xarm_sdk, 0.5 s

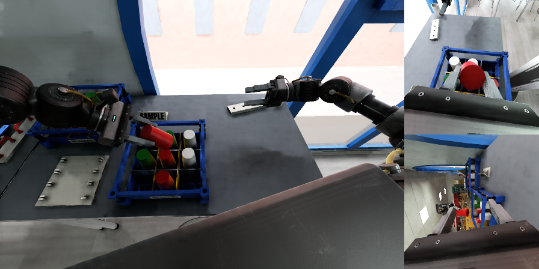R 508 -326 1056, 34 92 -20, 16 -26 -95, 76. L 417 45 1083, -11 -75 -65, -94 30 -18, 49. Base. Head -17 54. Camera 119 -22 1451, 56 -17 -81, -29 -96 0
right.set_servo_cartesian([507.9, -325.6, 1056.0, -101.7, -13.9, -17.5])
right.set_gripper_position(587)
left.set_servo_cartesian([416.7, 44.9, 1082.9, -164.8, -47.4, -118.8])
left.set_gripper_position(378)
base.move(0.0, 0.0, 0.0)
head.move(-17.1, 54.4)

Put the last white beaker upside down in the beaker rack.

right.set_servo_cartesian([538.4, -473.1, 1020.3, -132.5, -34.0, -2.4])
left.set_servo_cartesian([364.0, 129.4, 1039.7, -178.9, -21.3, -133.9])
left.set_gripper_position(301)
base.move(-0.1, 0.0, 0.0)
